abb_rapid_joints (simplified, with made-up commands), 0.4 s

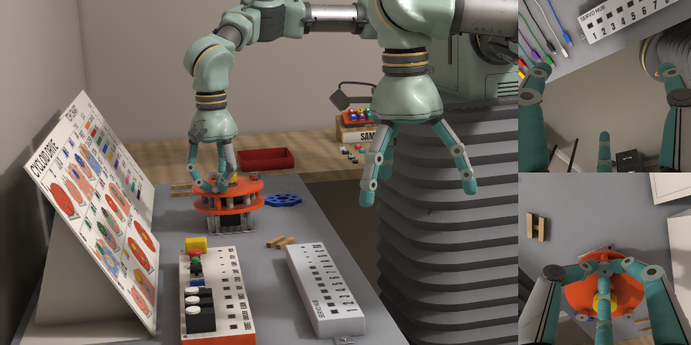R joints 97 8 -108 72 -105 90 -85, 563 -10 104, 1 0 -100, 51 -86 0, 18, tips 0 -17 145, 15 8 145, -15 8 145. L joints 119 83 -108 104 -127 123 -112, 378 509 209, 0 0 -100, 0 -100 0, 142, tips 0 82 147, 71 -41 147, -71 -41 147. Torso joints 329. Base. Camera 781 1525 494, -19 -95 -23, -98 21 -6
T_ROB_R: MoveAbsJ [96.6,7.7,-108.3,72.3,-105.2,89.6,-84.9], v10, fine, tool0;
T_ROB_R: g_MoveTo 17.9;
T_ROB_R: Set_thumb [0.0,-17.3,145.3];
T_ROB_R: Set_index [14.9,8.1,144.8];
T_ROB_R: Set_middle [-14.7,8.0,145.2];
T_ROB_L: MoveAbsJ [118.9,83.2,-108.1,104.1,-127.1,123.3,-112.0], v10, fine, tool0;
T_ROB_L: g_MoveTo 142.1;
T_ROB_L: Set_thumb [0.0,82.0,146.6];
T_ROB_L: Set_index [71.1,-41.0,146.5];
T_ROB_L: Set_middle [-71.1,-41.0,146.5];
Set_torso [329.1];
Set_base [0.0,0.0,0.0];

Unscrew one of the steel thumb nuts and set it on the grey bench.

T_ROB_R: MoveAbsJ [98.3,7.3,-111.8,72.4,-100.6,86.2,-148.0], v40, fine, tool0;
T_ROB_R: g_MoveTo 3.0;
T_ROB_R: Set_thumb [0.0,-4.2,139.1];
T_ROB_R: Set_index [-3.1,0.0,135.8];
T_ROB_R: Set_middle [4.5,-1.9,134.4];
Set_base [0.2,0.1,0.0];
